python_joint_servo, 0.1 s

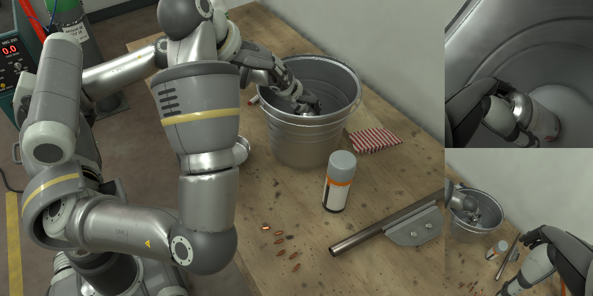R joints 133 51 -59 100 -91 115 -133, 497 -240 487, 0 0 -100, 100 0 0, 81, tips 13 -10 103, 18 89 104, 3 89 105, -11 90 102, -24 88 86. L joints 115 0 -119 50 90 -54 56, 768 -36 115, -7 0 -100, -100 0 7, 65, tips 12 2 105, 18 -76 105, 3 -76 105, -11 -70 102, -23 -72 91. Torso joints 230. Camera 279 -689 886, 21 64 -74, 90 -42 -11
right.servo_j([2.320, 0.888, -1.038, 1.739, -1.581, 2.011, -2.315])
right.gripper.move(0.081)
right.move_thumb(0.013, -0.010, 0.103)
right.move_index(0.018, 0.089, 0.104)
right.move_middle(0.003, 0.089, 0.105)
right.move_ring(-0.011, 0.090, 0.102)
right.move_little(-0.024, 0.088, 0.086)
left.servo_j([2.005, -0.004, -2.082, 0.879, 1.577, -0.945, 0.983])
left.gripper.move(0.065)
left.move_thumb(0.012, 0.002, 0.105)
left.move_index(0.018, -0.076, 0.105)
left.move_middle(0.003, -0.076, 0.105)
left.move_ring(-0.011, -0.070, 0.102)
left.move_little(-0.023, -0.072, 0.091)
torso.move(0.230)

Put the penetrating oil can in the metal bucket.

right.servo_j([2.321, 0.887, -1.038, 1.738, -1.581, 2.011, -2.315])
left.servo_j([2.003, -0.004, -2.081, 0.877, 1.579, -0.946, 0.980])
left.gripper.move(0.066)
left.move_thumb(0.012, 0.002, 0.106)
left.move_index(0.018, -0.079, 0.105)
left.move_middle(0.003, -0.079, 0.105)
left.move_ring(-0.011, -0.073, 0.102)
left.move_little(-0.023, -0.074, 0.091)
